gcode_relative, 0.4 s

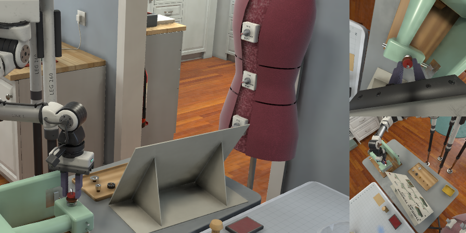R 780 70 149, 0 0 -100, -57 -82 0, 25. Base. Camera 2052 -250 901, -84 41 -37, 41 91 7

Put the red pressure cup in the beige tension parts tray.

G91 G1 X0.1 Y0.5 Z12.3 A0.0 B0.0 C0.0 S23.6
